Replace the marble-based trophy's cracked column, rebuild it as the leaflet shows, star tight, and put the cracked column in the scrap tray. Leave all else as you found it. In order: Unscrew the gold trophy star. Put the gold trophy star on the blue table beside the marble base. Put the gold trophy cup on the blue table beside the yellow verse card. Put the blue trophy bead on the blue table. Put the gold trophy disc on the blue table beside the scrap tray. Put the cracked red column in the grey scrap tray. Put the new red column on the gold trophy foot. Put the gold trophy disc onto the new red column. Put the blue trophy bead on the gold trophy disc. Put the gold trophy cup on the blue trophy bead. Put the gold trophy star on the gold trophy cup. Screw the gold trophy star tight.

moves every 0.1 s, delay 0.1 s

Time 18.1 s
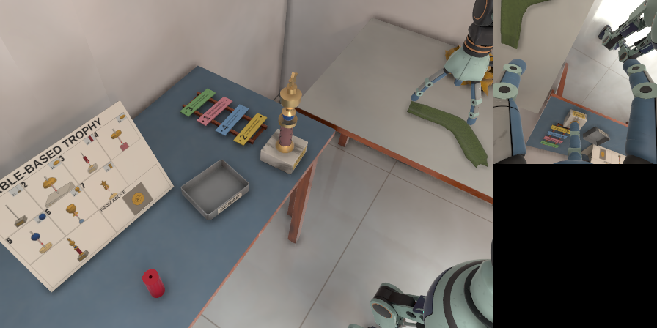C552 R630671438500600500442500419142t500418647i571541647m429541647e624581355

hold
B505502500
B517506500
B532510500
B543513500
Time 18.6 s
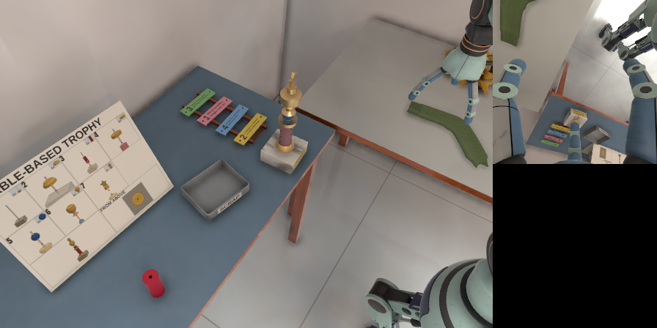C552 R624671440499600500442500419142t500418647i571541647m429541647e617581358

B546515499
B540513499
B527509500
B511504500
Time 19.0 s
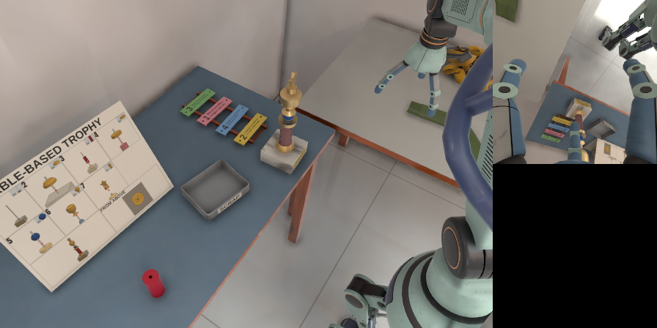C552 R605671446500600500442500419142t500418647i571541647m429541647e600580363

hold
hold
hold
hold
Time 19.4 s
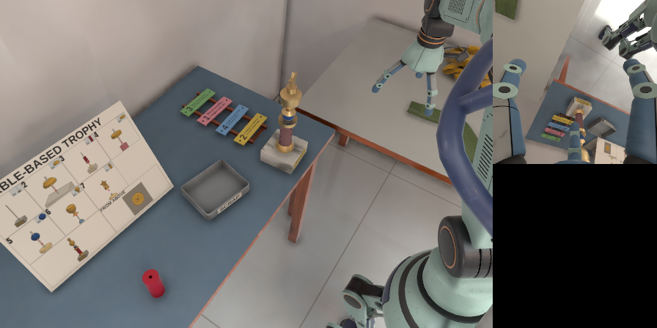C552 R606671445500600500442500419142t500418647i571541647m429541647e600581363

hold
hold
R497496500500508500500t500505500i495497500m505497500
R492490500500517500500t500512500i490494500m510494500
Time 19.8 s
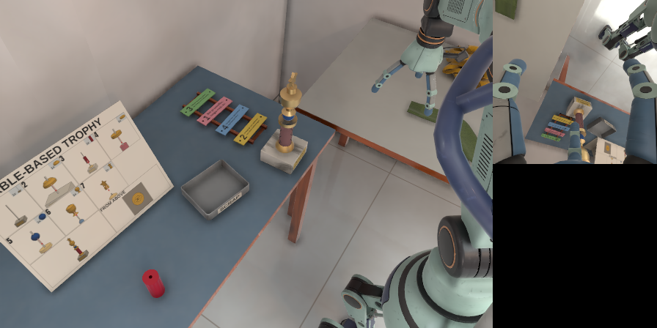C552 R605670446500600500438500422142t500419647i570540647m430540647e600580363

R486482499500530500500i490494500m510494500
R481476499500542500500t500510499i491495499m509495499
R478473500500549500500t500506500i491495500m509495500
R476473500500552500500t500505500i490495500m510495500
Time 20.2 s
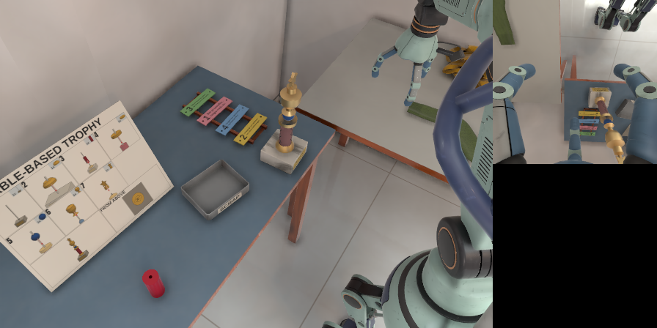C552 R597660445500600501405501470117t500433646i557533647m443533647e598580360

R475475500500552501500t500505500i490494500m510494500
R473475500500552501500t500507500i490494500m510494500
R472477500500552501500t500508500i490494500m510494500
R471479500500552501500t500508500i490494500m510494500
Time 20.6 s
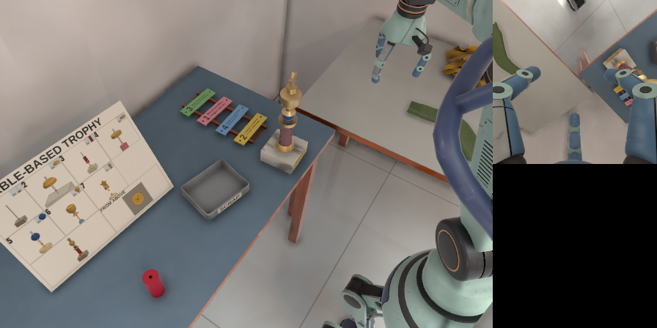C552 R586649445501600501411500546094t500440647i545526647m455526647e597580359

R470479501500553501500t500508500i490494500m510494500
R469481501500552501500t500508500i490494500m510494500
R468484501499552501500t500509500i495498500m505498500
R467486501499552501500t500510500i495498500m505498500
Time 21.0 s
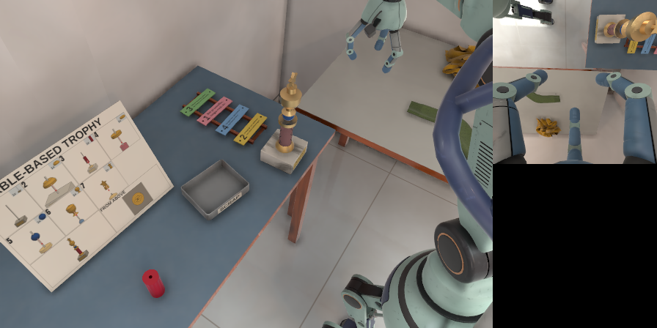C552 R572641445501600500471500596071t500450647i535520647m465520647e595581361

R465489501500552500500t500512500i496498500m504498500
R464493500500553500500t500501500i498499500m502499500
R464497501500552501500t500508498i487492496m513492496
R463500502501553501500t500505500i499499500m501499500
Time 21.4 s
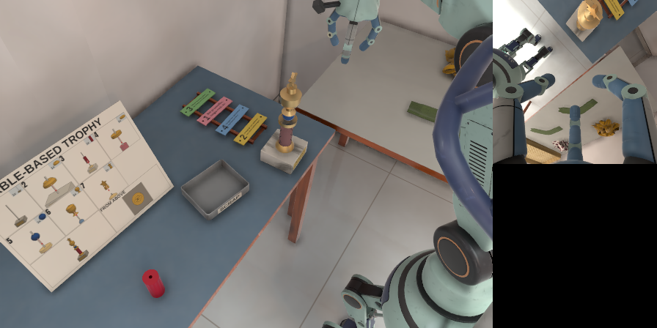C552 R556637445501600500549500587059t500458647i530518646m470518646e590583366

R464505501501552501500t500512498i489493496m512493496
R465509501500552501500t500502501i505503502m495503502
R467513501500552501500
R469517501500552501500i507504502m493504502
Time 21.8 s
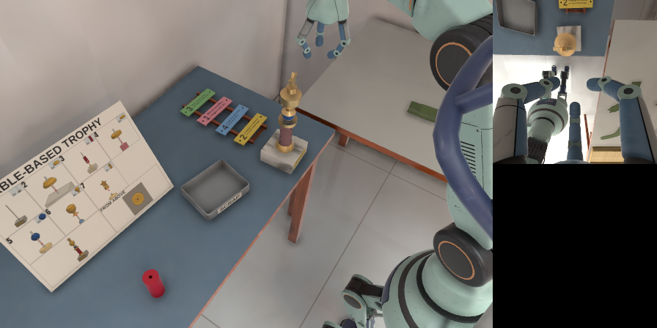C552 R540641446500600500596500526050t500466646i528516646m472516646e584587371

R473521501500551501500
R477523502500547500500
R484519501500536500500
R492512501501522501500
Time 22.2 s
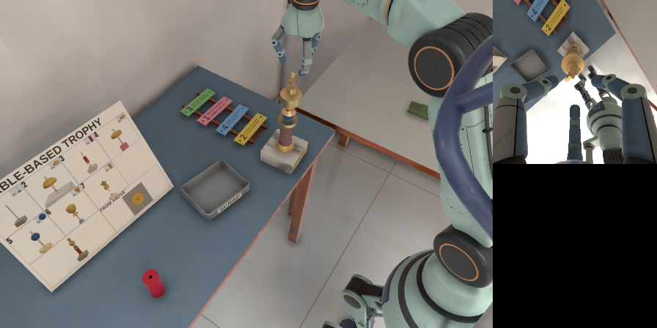C552 R530650447501600499591499460055t500464647i531518647m469518647e579591375

R497505500501511501500
hold
R500500500
hold
hold
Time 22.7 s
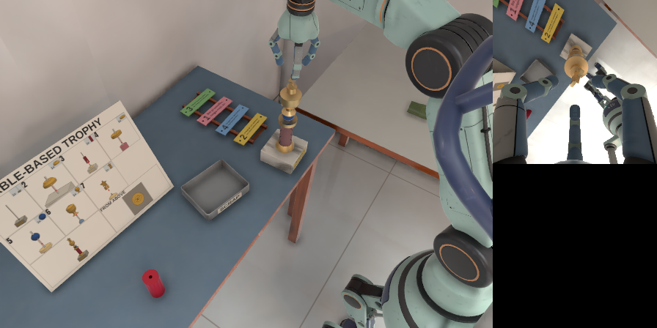C552 R529651447500600500587500451056t500464647i531518647m469518647e579591375

R500500500
R501503501
R502508503
R502515503
R501523502
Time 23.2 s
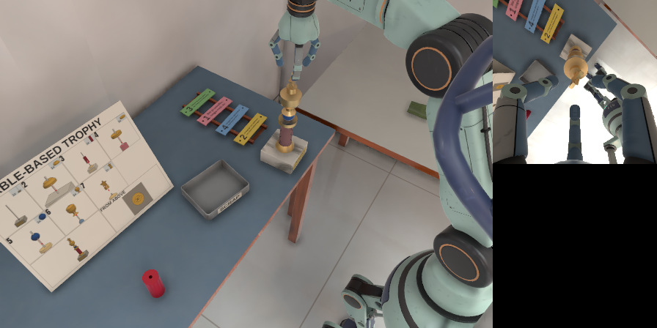C552 R530654447500600500587500451056t500464647i531518647m469518647e579591375

R500527501t500505500i495497500m505497500
R500528500
R500524500t500512500i489494500m511494500
R500517499t500512500i489494500m511494500
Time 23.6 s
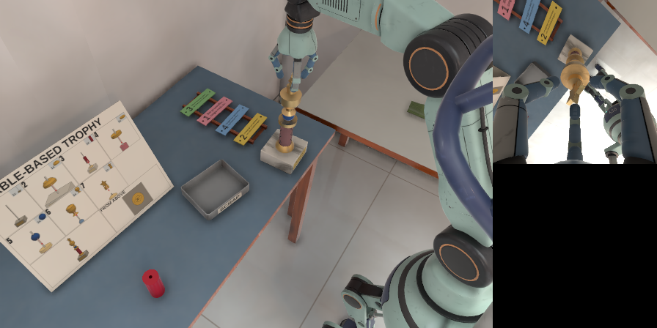C552 R530666448500600500587500451047t500469647i527516647m473516647e578592376

R500510499500500500500t500512500i489494500m511494500
R500505500t500502499i497498499m503498499
Rt500506497i492495496m508495496
Rt500510495i487492493m512492493
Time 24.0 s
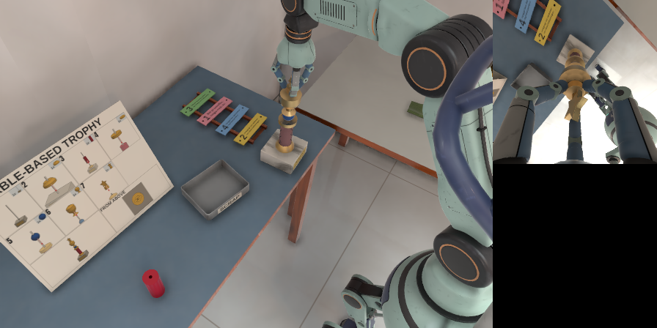C552 R530669448500600500587500451026t500479647i518511647m482511647e578592376

Rt500514495i484490492m516491492
R500500500t500512495i485491492
hold
R500500500500487500500
R500500500500465500500
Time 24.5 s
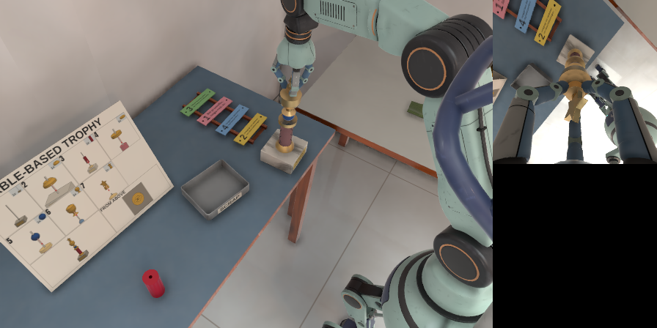C552 R530670448500600500587500451022t500481646i517510646m484510646e578592376

R500500500500449500500
R500500500500444500500
R500500500500444500500
R500500500500445500500
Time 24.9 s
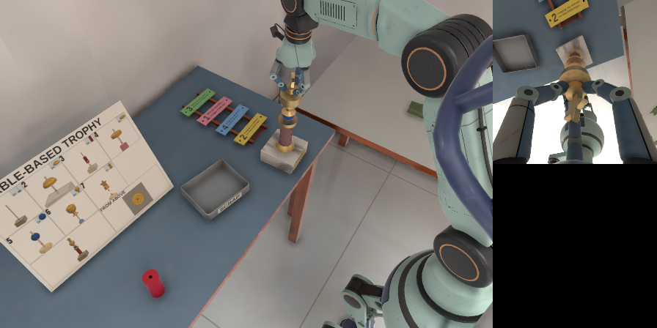C552 R530670448500600500596500527022t500481646i516511646m484509646e578592376

R500500500500443500500
R500500500500444500500
R500500500500443500500
R500500500500444500500
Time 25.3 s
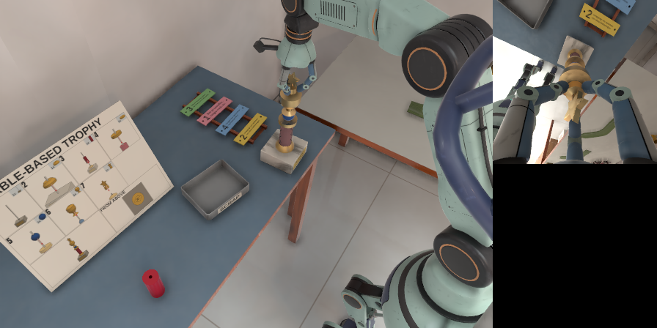C552 R530670447500600500543500590022t500481646i516511646m484509646e578592376

R500500500500444500500
R500500500500445500500
R500500500500444500500
R500500500500443500500i486489492m516493492
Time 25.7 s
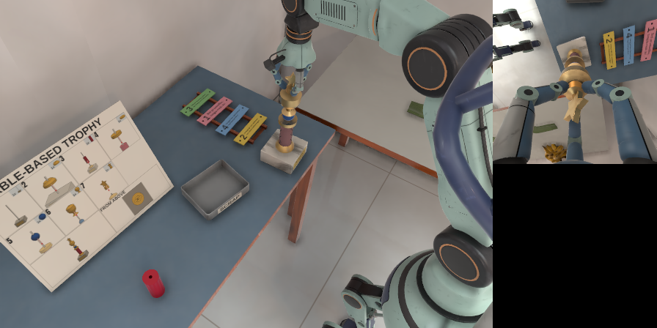C552 R530670447500600500460500592022t500481646i516511646m484509646e578592376

R500500500500444499500
R500500500500444499500
R499499500500443500500
R500499500500443500500
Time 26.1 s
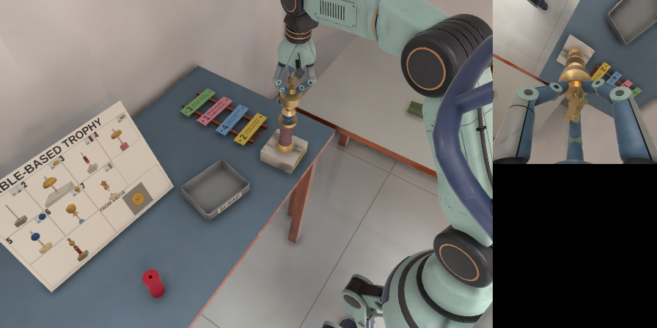C552 R530670448501600500405500530022t500481646i517510646m484510646e578592376

R500500500500444500500
R500500500500444500500
R500499500500443500500
R500499500500444500500
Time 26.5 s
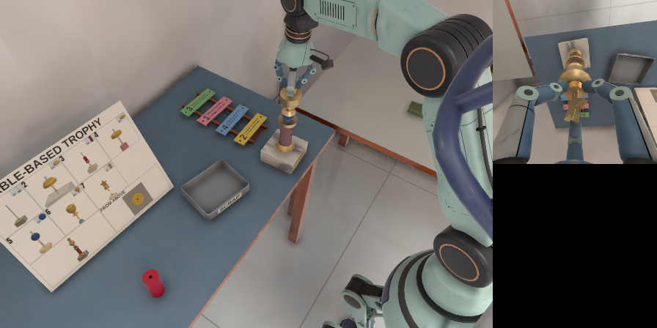C552 R530669448500600500415500447022t500481646i517510646m484510646e578592376

R500500500500444500500
R500500500500444500500
R500500500500443500500
R500500500500443500500
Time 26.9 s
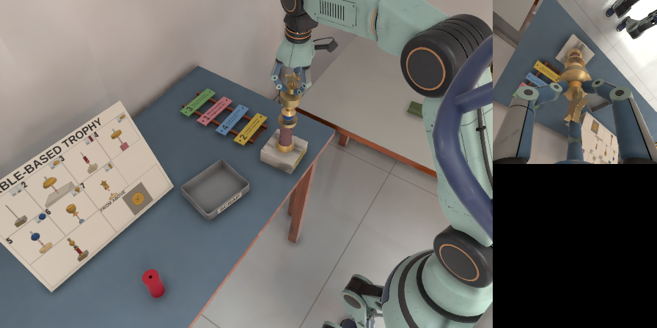C552 R530669448500600500484500401022t500481646i517510646m484510646e578592377

R500500500500457500500
R500500500500480500500
hold
hold
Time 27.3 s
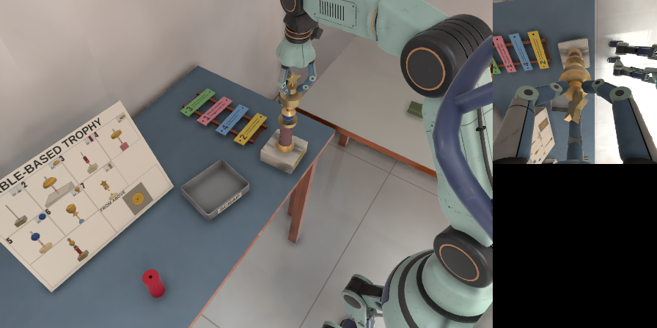C552 R530669448500600500534500406022t500481646i517510646m484510646e578592377

Rt500509496i489492494m512494494
Rt500503499i496497499m504498499
Rt500499500i501501500m499501500
Rt500497500i503502500m497502500
Rt500495500i504502500m496502500
hold
Rt500497500m497502500
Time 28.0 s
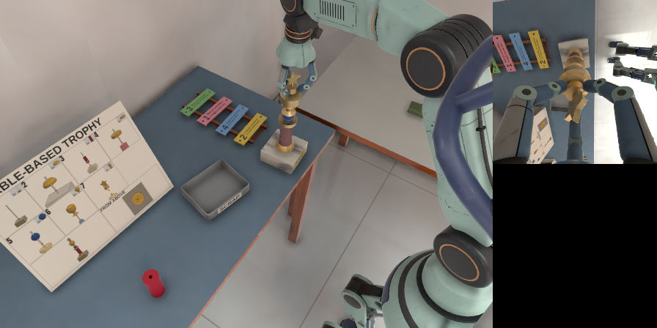C552 R530669448500600500534500406030t500477646i520512646m481512646e578592377

Rt500498500i502501500m497501500
R500500500500504500500t500498500
R500500500500523500500i502501500
R501500500500544500500
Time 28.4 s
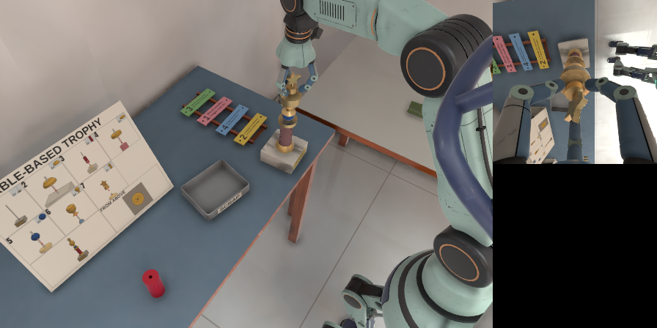C552 R530669448500600500527500404036t500474646i522513646m478513646e578592377

R501499500500554500500
R500499500500554500500m499501500
R500500500500554500500
R500500500500555500500
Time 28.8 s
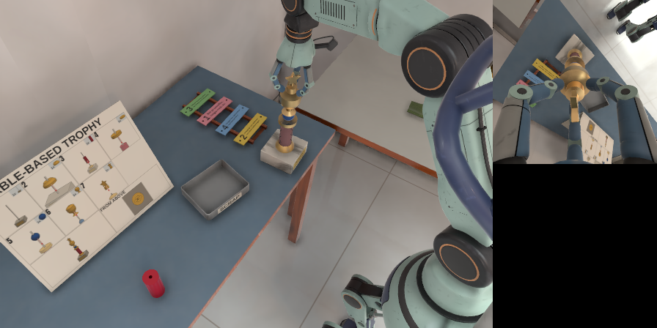C552 R530669448500600500450500413037t500474646i523514646m477513646e578592376

R500500500500556500500
R500500500500555500500
R500500500500555500500
R500500500500556500500
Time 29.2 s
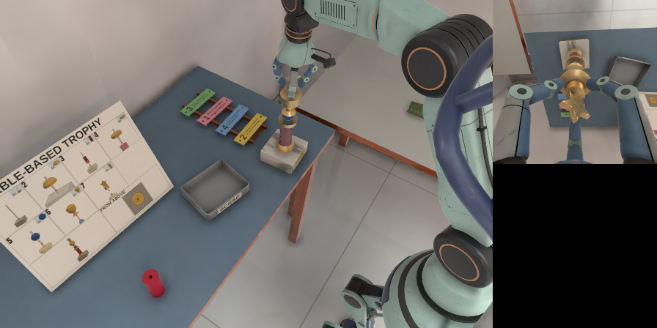C552 R530669448500600500402500480038t500474646i523514646m476514646e578592376

R500500500500555500500
R500500500500555500500
R500500500500555500500
R500500500500555500500
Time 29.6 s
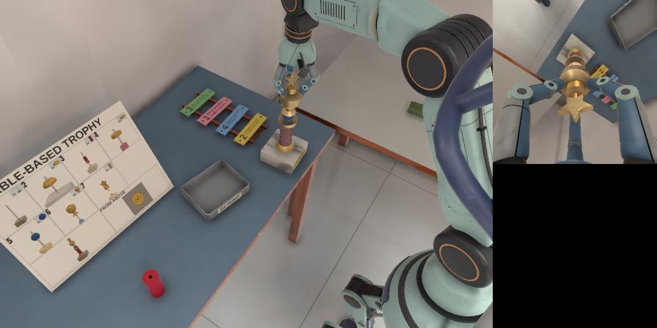C552 R530669448500600500420500560038t500474646i523514646m476514646e578592376

R500500500500555500500
R500500500500555500500
R500500500500556501500
R500500500500555501500
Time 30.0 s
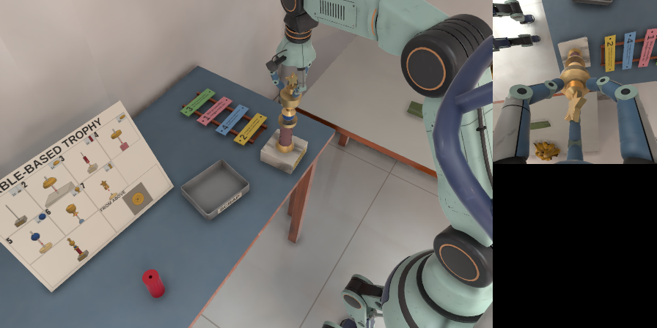C552 R530669448501600500492500600038t500474646i523514646m476514646e578592376

R500500500500555500500
R499500500500554500500
R499500500500555500500
R500500500500556500500
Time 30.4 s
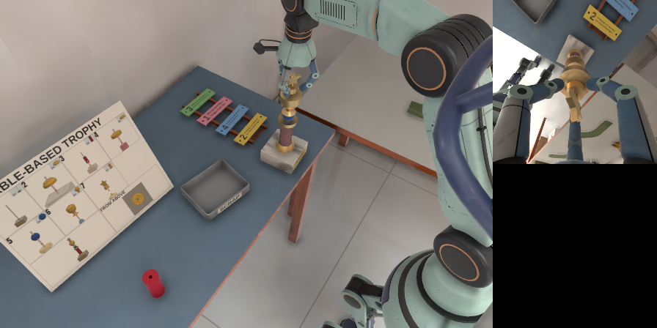C552 R530669448500600500569500573038t500474646i523514646m476514646e578592376

R500500500500556500500
R500500500500555500500
R500500500500554500500
R500500500500551500500t500505500i495497500m504497500
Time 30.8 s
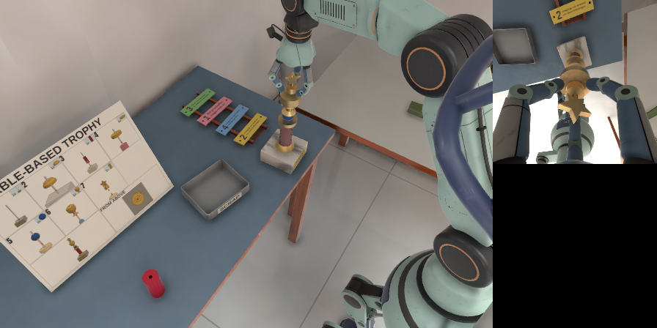C552 R530669448500600500600500497038t500474646i523514646m476514646e578592377

R500500500500532500500t500502500i499499500m501499500
Rt500504499i493496498m506496498
Rt500504500i496498500m504498500
R500500500500500500500t500503501
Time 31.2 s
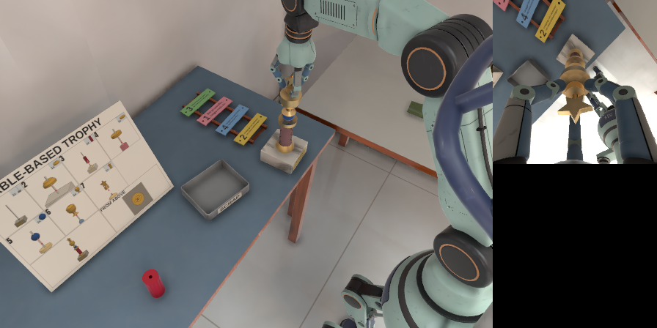C552 R530669448500600500591500459030t500477646i519511646m480511646e578592376

Rt500503501i501500501m502499501
Rt500499500i502501500m503498500
Rt500504498i495497498m505497498
Rt500508496i488493495m510494495
Rt500507497i490494496m508496496
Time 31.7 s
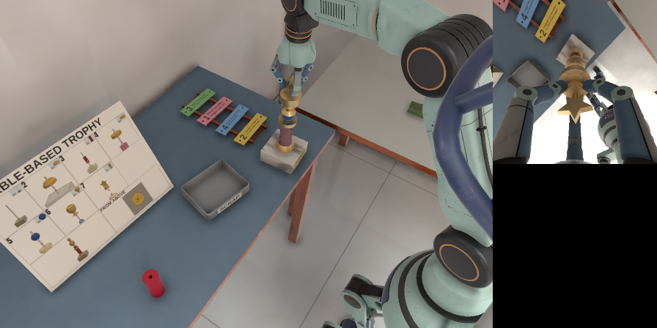C552 R530669448500600500591500459024t500480646i517510646m483510646e578592376

R500500500500496500500t500507497i490494495m509495495
R500500500500477500500t500507497m510494495
R500500500500456500500
R500500500500446500500t500508497i490493495m511495495
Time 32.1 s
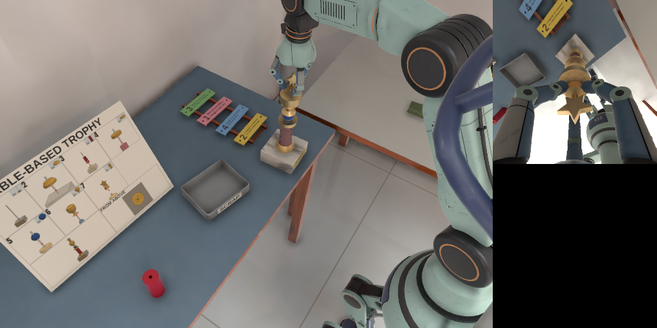C552 R530669448500600500600500493023t500480646i517510646m483509646e578592376

R500500500500445500500t500509496i488492494m513494494
R500500500500445500500t500511495i487491493m514493493
R500500500500445500500i486491492m515493492
R500500500500445500500
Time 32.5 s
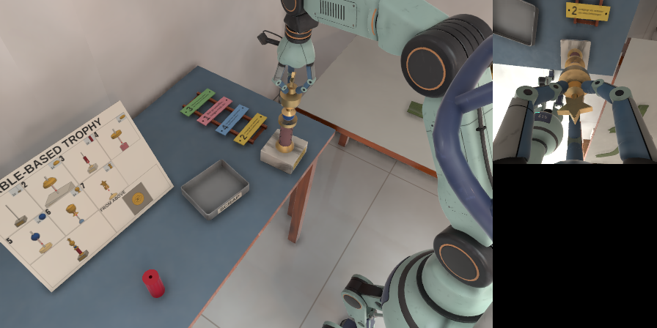C552 R530669448500600500572500570023t500481645i516510646m483509646e578592376

R500500500500444500500
R500499500500444500500
R500499500500444500500
R500499500500445500500
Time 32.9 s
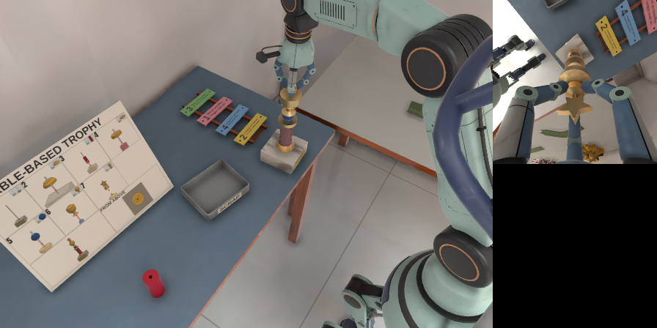C552 R530669448500600500495500600022t500481646i516510645m483509645e578592376

R500499500500445500500
R500499500500444500500
R500499500500444500500
R500499500500445500500
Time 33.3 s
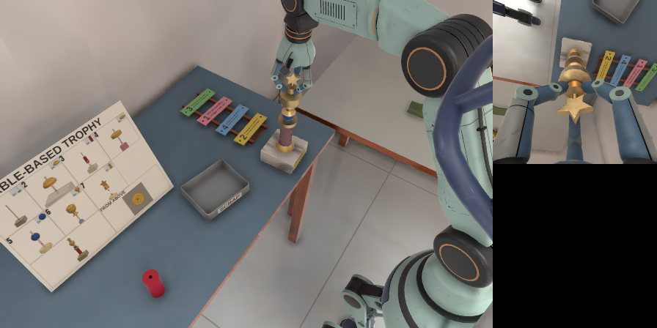C552 R530669448500600500422500563022t500481646i516510645m483509645e578592376

R500499500500445500500
R500499500500445500500
R500499500500444500500
R500499500500444500500
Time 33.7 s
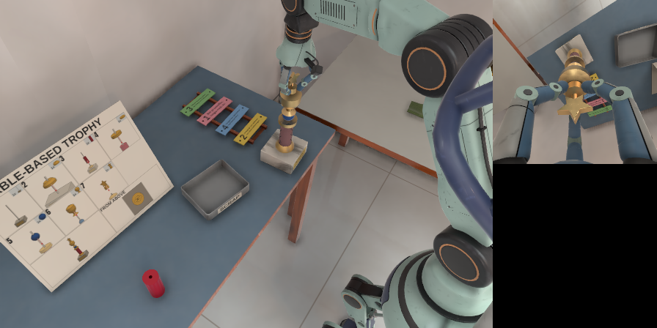C552 R530669448500600500401500483022t500481646i516510645m483509645e578592376

R500499500500445500500
R500499500500445500500
R500499500500444500500
R500499500501444500500
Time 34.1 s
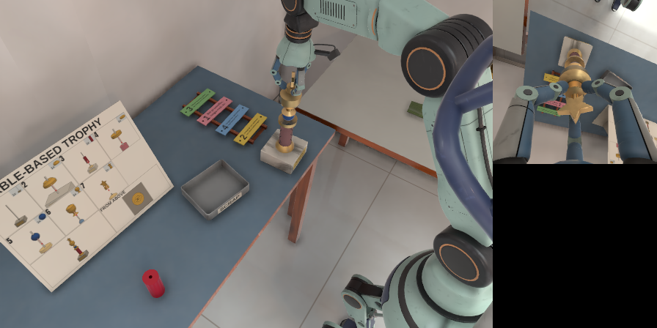C552 R530669448500600500448500415022t500481646i516510645m483509645e578592377

R500499500501445500500
R500499500500445500500
R500499500500449500500
R500499500500469500500
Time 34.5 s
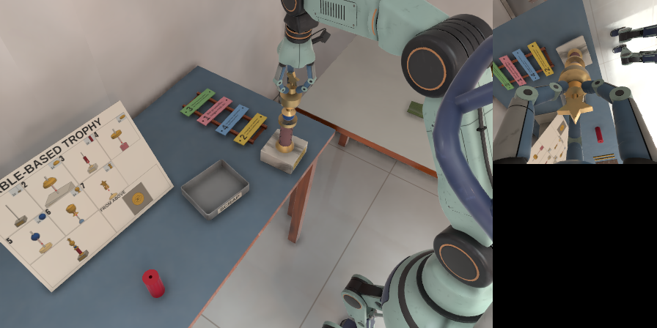C552 R530669448500600500526500403022t500481645i516510646m483509645e578592376

R500499500500488500500
Rt499509496i489491494m512495494
Rt499507497i491493495m509496496
hold
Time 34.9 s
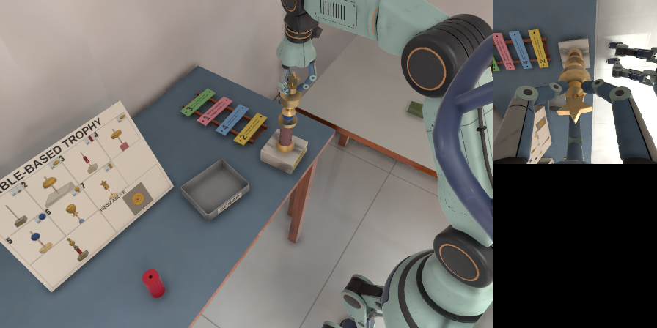C552 R530669448500600500536500407023t500481646i517510646m483509646e578592376

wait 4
Rt500504499i495496498m505498498
Rt500499500i499500500m501500500
Rt500498500i502501500m498501500
R500499500t500496500i504502500m496502500
Rt500496500
Rt500497500
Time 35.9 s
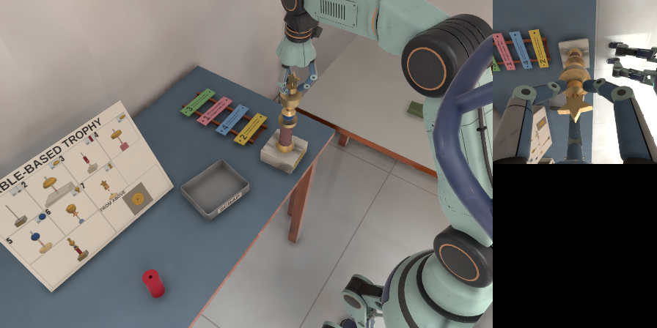C552 R530669448500600500536500407031t500477646i520512646m480511646e578592376

Rt500498500i502501500m498502500
Rt500498500i502501500m498502500
R500500500500513500500
R500500500500535500500
R500500500500550500500m499500501
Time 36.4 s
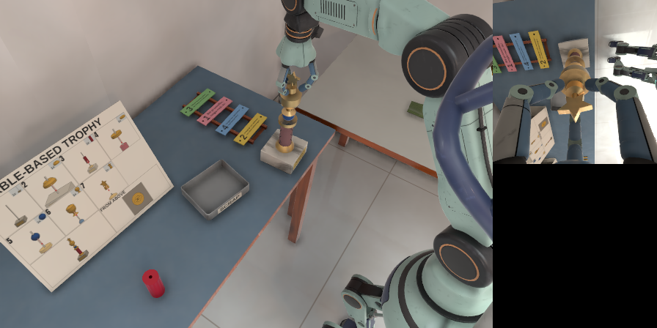C552 R530669448500600500521500402036t500474646i522513646m477513646e578592376

R500500500500555500500
R500500500500555500500
R500500500500556500500t500499501
R500500500500556500500
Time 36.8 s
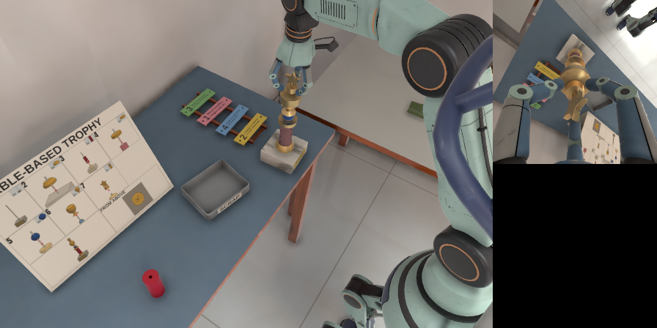C552 R530669448500600500442500419037t500474646i523513646m477513647e578592376

R500500500500555500500
R500500500500555500500
R500500500500555500500
R500500500500556500500
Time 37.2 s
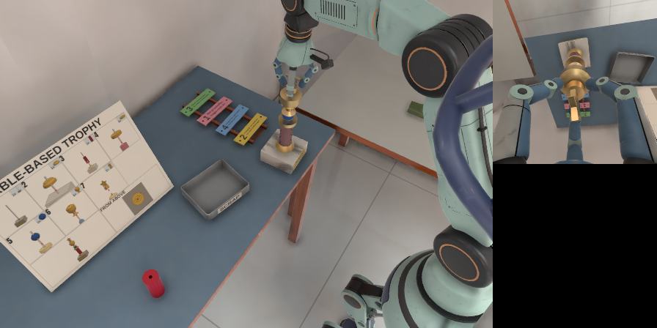C552 R530669448500600501402500479038t500473647i523513646m477513647e578592376

R500500500500555500500
R500500500500555501500
R500500500500556501500
R501500500500556500500
